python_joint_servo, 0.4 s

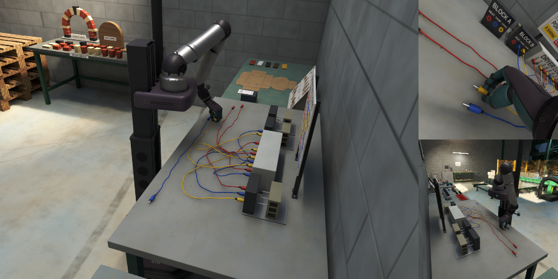R joints -55 68 22 116 78 -58 -2, 244 296 15, 0 0 -100, 98 -22 0, 8, tips 15 33 125, 24 58 125, 6 54 125, -10 40 64, -22 39 58. Torso joints 865. Base. Camera 379 -1368 855, -9 86 -51, 99 13 5
arm.servo_j([-0.960, 1.190, 0.385, 2.032, 1.359, -1.005, -0.031])
arm.gripper.move(0.008)
arm.move_thumb(0.015, 0.033, 0.125)
arm.move_index(0.024, 0.058, 0.125)
arm.move_middle(0.006, 0.054, 0.125)
arm.move_ring(-0.010, 0.040, 0.064)
arm.move_little(-0.022, 0.039, 0.058)
torso.move(0.865)
base.move(0.000, 0.000, 0.000)

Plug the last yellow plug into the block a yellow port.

arm.servo_j([-0.953, 1.150, 0.396, 2.054, 1.384, -1.009, -0.052])
arm.gripper.move(0.000)
arm.move_thumb(0.017, 0.053, 0.118)
arm.move_index(0.023, 0.050, 0.122)
arm.move_middle(0.005, 0.045, 0.121)
arm.move_ring(-0.010, 0.040, 0.060)
arm.move_little(-0.020, 0.039, 0.055)
